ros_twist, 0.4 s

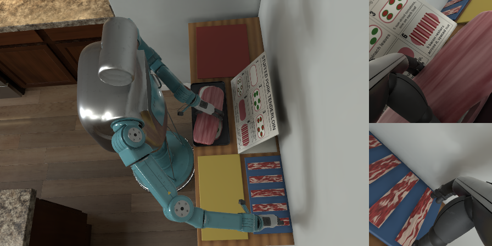R 521 -543 917, 0 0 -100, 100 -7 0, 96, tips 15 -13 123, 21 106 124, 4 106 125. L 352 6 899, 13 0 -99, -91 39 -12, 96, tips 16 20 118, 21 -112 120, 3 -107 122. Base. Camera 288 -636 2367, -4 39 -92, 99 -11 -9

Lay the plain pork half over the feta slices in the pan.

right_twist: {linear: {x: 0.000, y: 0.000, z: 0.000}, angular: {x: 0.00, y: 0.00, z: 0.00}}
right_gripper: {position: 0.096}
right_thumb: {thumb_x: 0.000, thumb_y: 0.000, thumb_z: 0.000}
right_index: {index_x: 0.000, index_y: 0.000, index_z: 0.000}
right_middle: {middle_x: 0.000, middle_y: 0.000, middle_z: 0.000}
left_twist: {linear: {x: 0.002, y: 0.000, z: 0.037}, angular: {x: 0.01, y: -0.02, z: 0.00}}
left_gripper: {position: 0.096}
left_thumb: {thumb_x: 0.000, thumb_y: 0.000, thumb_z: 0.000}
left_index: {index_x: 0.000, index_y: 0.000, index_z: 0.000}
left_middle: {middle_x: 0.000, middle_y: 0.000, middle_z: 0.000}
cmd_vel: {linear: {x: 0.000, y: 0.000}, angular: {z: 0.000}}
